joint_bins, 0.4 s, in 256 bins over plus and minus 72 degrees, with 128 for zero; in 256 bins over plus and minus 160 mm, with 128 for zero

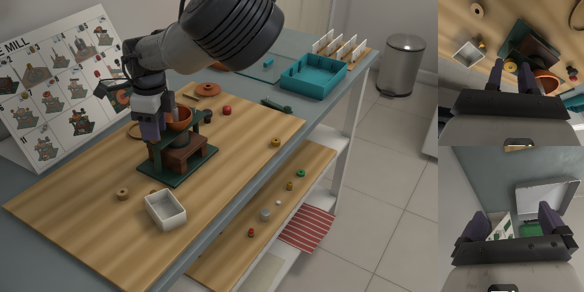R joints 49 24 -36 87 46 -115 35, 583 -214 1225, 0 0 -100, 0 100 0, 94. L joints 67 8 -128 110 50 -64 -130, 258 1 995, 0 -1 -100, -94 -34 0, 31. Torso joints 634. Base. Camera 829 525 1526, -68 -42 -60, -53 85 0

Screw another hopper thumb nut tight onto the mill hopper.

128 128 128 128 128 128 128 255 129 137 139 152 127 109 169 84 128 128 128 128
